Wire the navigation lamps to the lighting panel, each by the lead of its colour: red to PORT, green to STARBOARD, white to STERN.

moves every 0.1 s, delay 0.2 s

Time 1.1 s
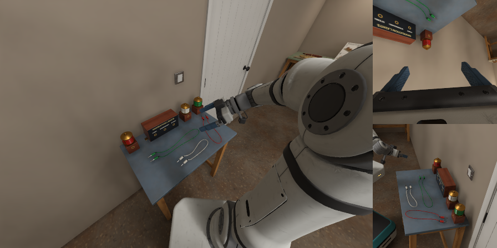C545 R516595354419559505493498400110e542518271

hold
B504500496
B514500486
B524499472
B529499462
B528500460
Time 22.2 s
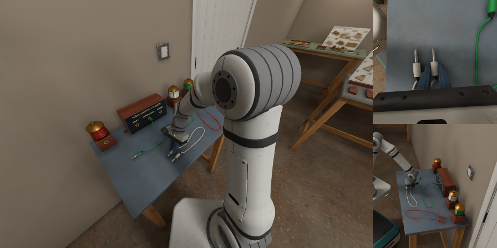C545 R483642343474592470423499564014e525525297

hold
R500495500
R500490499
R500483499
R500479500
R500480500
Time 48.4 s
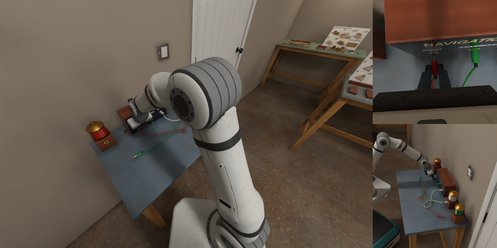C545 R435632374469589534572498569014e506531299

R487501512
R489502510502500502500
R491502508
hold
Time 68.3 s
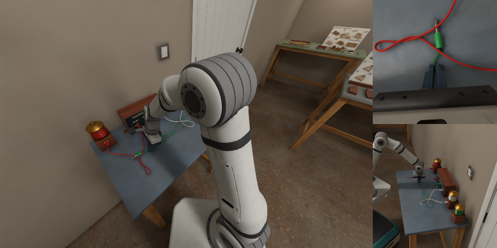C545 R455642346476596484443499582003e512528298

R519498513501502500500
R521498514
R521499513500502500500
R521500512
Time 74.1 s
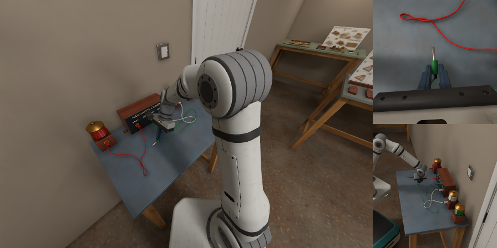C545 R466632353469590469427498569014e519528302

R503498507500503500500
R508495515500507500500
R515493524500512500500
R521492532500516500500
R528492542500521500500
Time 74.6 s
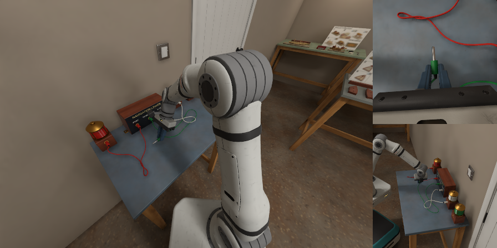C545 R469630358467590471433499574014e521528303

R533494549500525499500
R536496551500527499500
R536497551501528500500
R537497551501529500500
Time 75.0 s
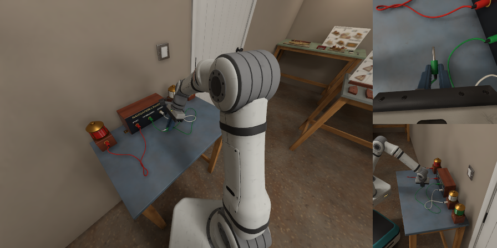C545 R484627378459590485465500594014e527530309

R538497552501528500500
R538499552501528500500
R538501552500528499500
R539501552500528499500
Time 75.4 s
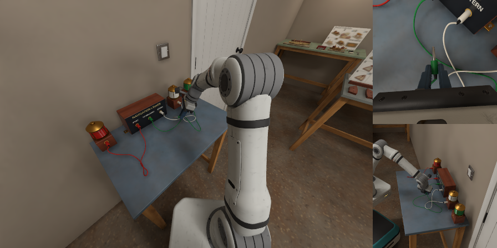C545 R500626400456590504507499600014e534533316

R538501553501527500500
R537501554501526500500
R534503554501525500500
R528506553501522500500
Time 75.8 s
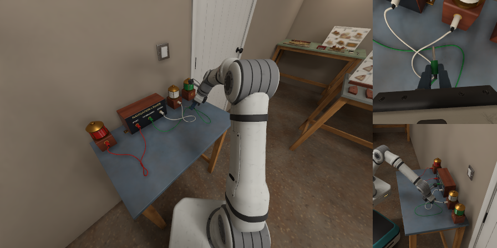C545 R517627422461590521545499589014e539540326

R521508551501518499500
R511508544500513499500
R503507536500510500500
R498504525501506500500
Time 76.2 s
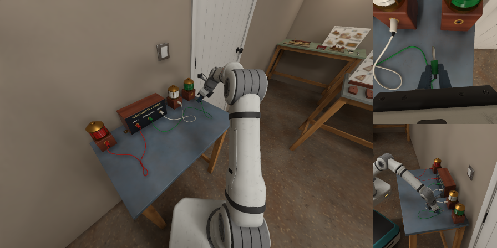C545 R526629441468590530566499575014e542552338

R496502515501503500500
R497501507
hold
hold
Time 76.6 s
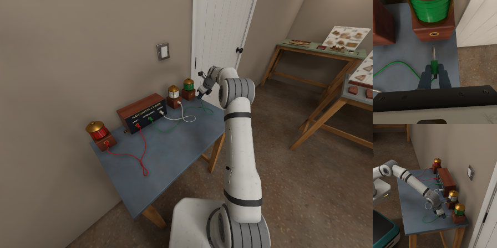C545 R526631450470590532572499569014e541558343

hold
R496499505
R492499510
R491501510
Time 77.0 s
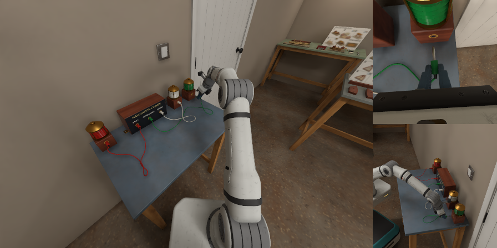C545 R524631452470590532572499569014e541559344

R492500508
R492499507
R491499508
R489500510
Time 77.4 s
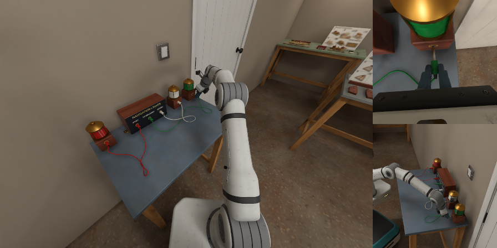C545 R521631456471590532572499569014e539564347

R489500509
R489500509501500501500
R489500509
R489500509502499502500
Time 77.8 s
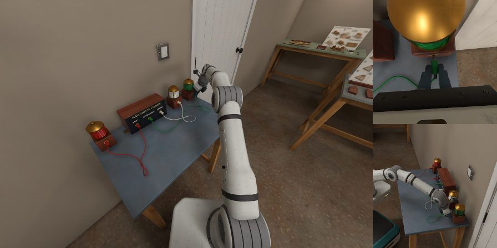C545 R518631459471590532572499569014e537569351

R490500508
R492500505
hold
hold
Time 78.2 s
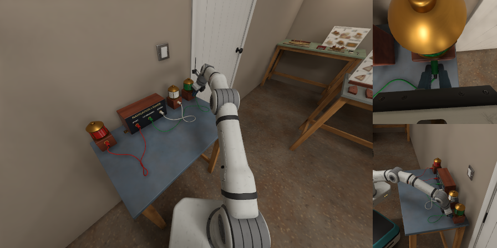C545 R516631461471590532572499569014e536572352

R495500503502500501500
R497500500501500501500
R499500499
R500499498500500500500
hold
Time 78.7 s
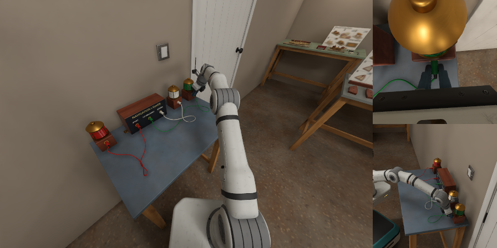C545 R516631460470590533572499569014e537570351

hold
R501499498500500500515
hold
hold
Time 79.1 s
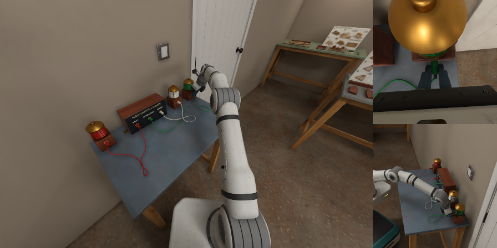C545 R517631460471590533572498569014e537570351

hold
hold
hold
R502493497
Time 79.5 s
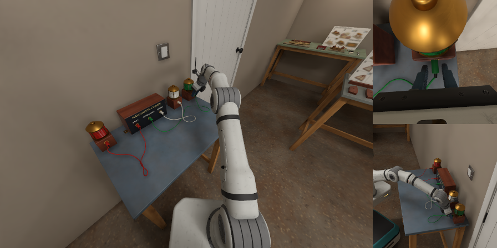C545 R517631460471590533572498569029e537570351

R504486494
R506476486
R506470478500500501540
R501466466501500501540
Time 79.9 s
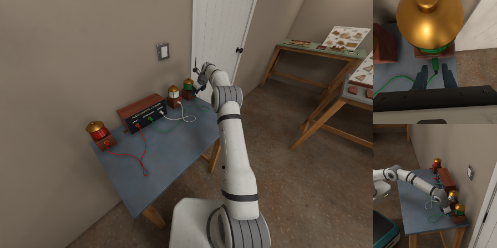C545 R518626457471590533572498569029e537564347

R495468457501500501540
R491471452500499501540
R491475451500499501540
R490477451500500500540
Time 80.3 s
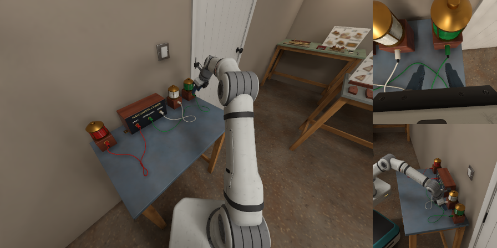C545 R517611437469589534572499569057e538545331

R489477449500500500540
R487477450500500501540
R487478451
R486479451500500501500
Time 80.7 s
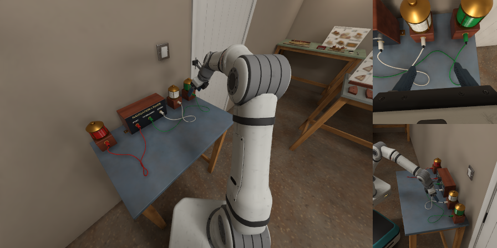C545 R511601416468588535572499569093e537530310

R485479451
R486478451500499500500
R486477452500499500500
R487478452500500501500
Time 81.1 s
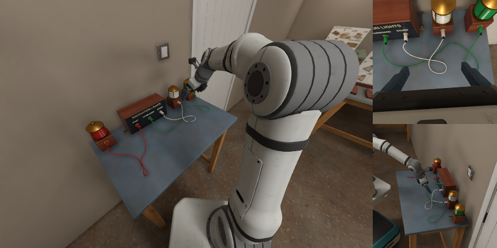C545 R505592395468587536572498569110e537521289

R488480454500500501500
R489483461
R491487469
R494491479
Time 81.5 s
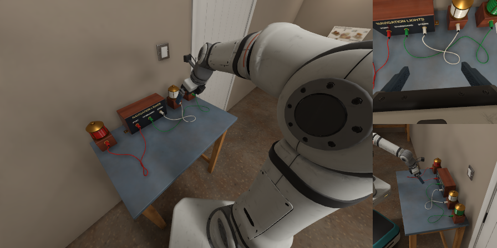C545 R500584376467587537572498569110e539518269

R496494486
hold
hold
hold
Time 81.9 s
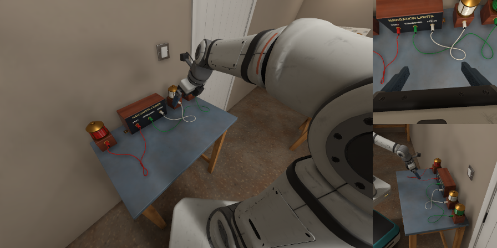C545 R499582371467587536572499569110e540518263

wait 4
R500500499
hold
hold
hold
